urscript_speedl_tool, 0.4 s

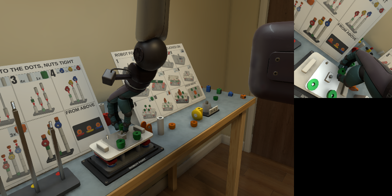R -87 254 521, 0 100 -1, -73 1 69, 13, tips 16 31 124, 24 59 125, 5 60 124, -10 43 56, -22 42 51. Base. Camera 329, -2 31 95, 100 6 0

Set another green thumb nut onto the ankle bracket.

speedl(in_tool([-0.001, 0.003, -0.001, 0.01, -0.01, 1.17]), a=5)
rq_move(255)
set_thumb([-0.005, -0.016, 0.006])
set_index([0.002, 0.007, 0.003])
set_middle([0.000, 0.010, 0.007])
set_ring([0.000, 0.000, 0.000])
set_little([0.000, 0.000, 0.000])
set_base([0.000, 0.000, 0.000])
